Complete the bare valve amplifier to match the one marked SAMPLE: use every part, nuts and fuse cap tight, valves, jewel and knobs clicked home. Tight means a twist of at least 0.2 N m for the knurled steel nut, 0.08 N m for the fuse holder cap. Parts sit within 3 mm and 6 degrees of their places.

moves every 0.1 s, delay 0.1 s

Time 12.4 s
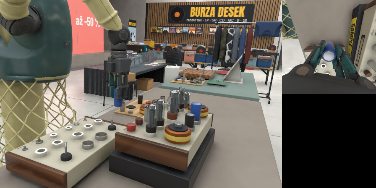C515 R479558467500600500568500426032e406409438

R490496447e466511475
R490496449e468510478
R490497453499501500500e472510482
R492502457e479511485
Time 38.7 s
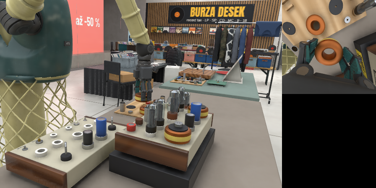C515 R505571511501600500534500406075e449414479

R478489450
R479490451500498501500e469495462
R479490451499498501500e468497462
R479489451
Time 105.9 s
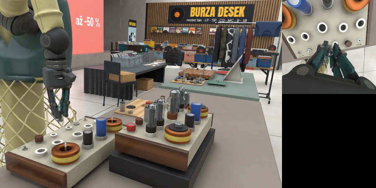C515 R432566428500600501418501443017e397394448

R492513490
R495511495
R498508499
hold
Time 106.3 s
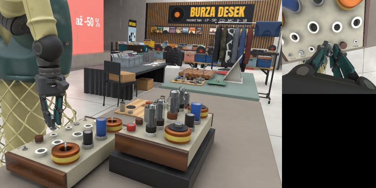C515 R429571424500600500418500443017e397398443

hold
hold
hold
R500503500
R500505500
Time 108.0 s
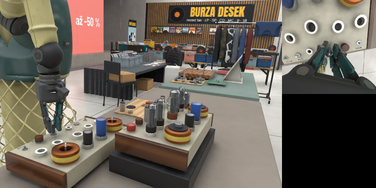C515 R429576424500600500418500443017e401403442

R500509500
R500506500
R500503500
R500501500
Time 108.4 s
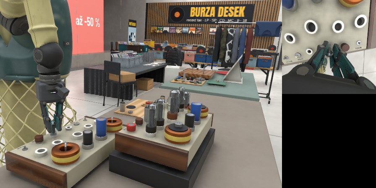C515 R429576424500600500418500443017e401403442

R500500500
hold
hold
R500500500500500500515
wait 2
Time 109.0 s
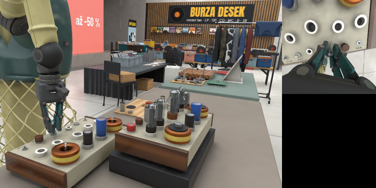C515 R429576424500600500418500443018e401402442

hold
hold
hold
R500493500
R500486500
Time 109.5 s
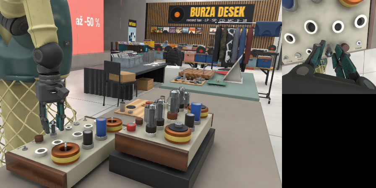C515 R429576424500600500418500443032e401402442

R500477501
R501471503e479480510
R507467510500499500500e481477515
R515467518500498500500e489477520
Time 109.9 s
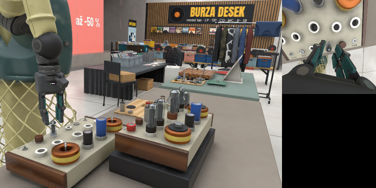C515 R429567424500600500418500443032e394396445

R525475528500497500500e505482525
R532486538500496501504e520490526
R536496542500496501500
R536502542500496500500
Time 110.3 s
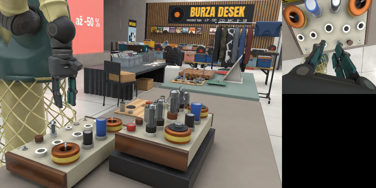C515 R439556436500600500420500440033e396388455

R536505543500496499497
R535505543501496499500
R536505544501495500500
R536505543501495500500
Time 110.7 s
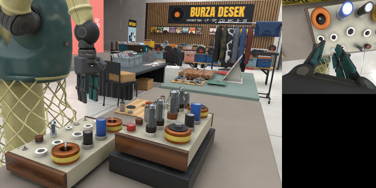C515 R455558453500600499424500435033e412388467

R537505543501496499500
R537504543501496499500e526507523
R537504543500496499504e525508523
R536504543500496499500e524508524
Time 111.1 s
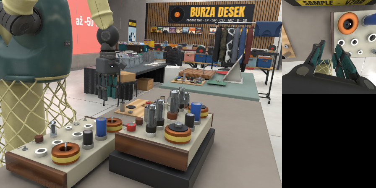C515 R471560471499600500429500430033e426391479

R536504543501496499500e524509525
R536504543501496500500e523510525
R536505542500495500500e522512525
R536505543500495499500e521513525
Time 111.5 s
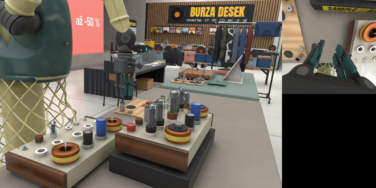C515 R487562490499600500433499426037e437395490

R536505543501496499503e521513524
R536505543501496499500e521514524
R536505542501496499495
R536505542500496500500
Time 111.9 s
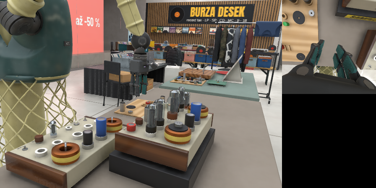C515 R503564508500600500438500421040e446400502

R536504542500496500500
R536504542500495499500
R536503541501495499500
R535504541501496499500
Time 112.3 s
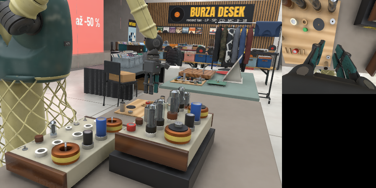C515 R519566525500600499443499418035e455407513

R536504542500496499500e516521521
R535505542500496500500e516523521
R535504542500496500500e515524522
R535505542500496499500
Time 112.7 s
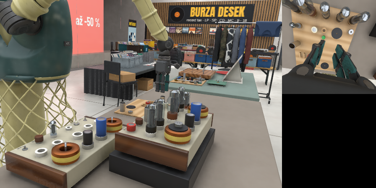C515 R535568543499600500449499414035e462417523

R534505541501496499500
R532506539501496499500
R528510533500496499500e514530509
R523514528500497499500e514531503
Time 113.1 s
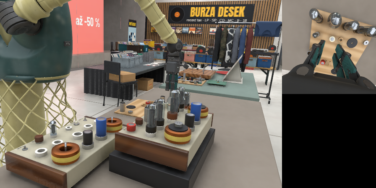C515 R550570560499600500454500411035e469429532

R517517519e512529498
R511517513500499499500e510525496
R506515507
R503510503
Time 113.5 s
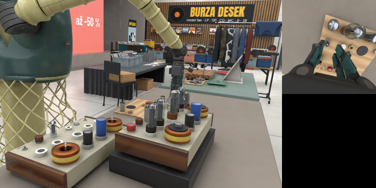C515 R558577570500600500457499410035e474442532

R501505501
hold
hold
hold
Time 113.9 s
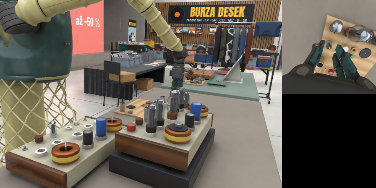C515 R559579571500600500457500410035e475444533

hold
hold
hold
R500500499
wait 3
R500506501
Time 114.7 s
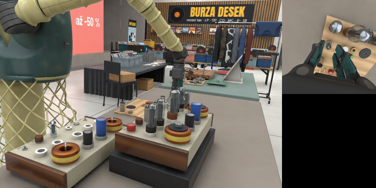C515 R559580570500600500457500410035e475444533

R500512502
R500517502
R500517501
R499516500
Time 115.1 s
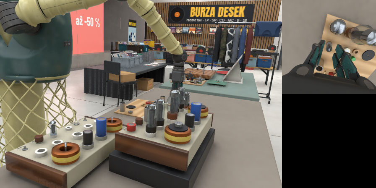C515 R559585571500600500457500410035e476448533

R499513500
R500509500
R501506500
R500503500
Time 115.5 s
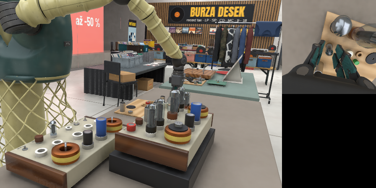C515 R559590571500600500457500410035e477452534

hold
R500500500500499500465
R500500500
hold
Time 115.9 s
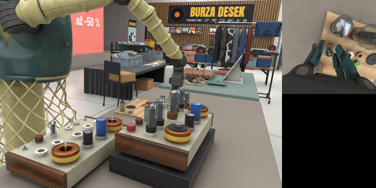C515 R559591571500600500457500409031e478452534

hold
hold
hold
R500493500
R499486500
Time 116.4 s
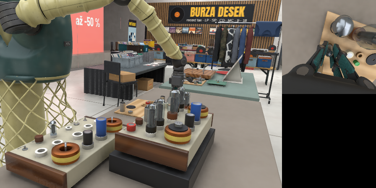C515 R559591571500600500458500409018e478452534

R497478498
R493474493e493476490
R486472485e490469482
R479473476e488465478
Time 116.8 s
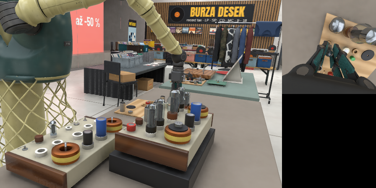C515 R558583569501600500457500410018e475445532

R471480468
R465487462
R463494460
R463495459
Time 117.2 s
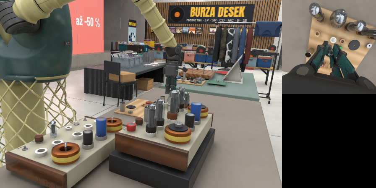C515 R546574557501600500458500409018e469430523

R464496459500499501500
R464496460e484479470
R464496460
R464496459
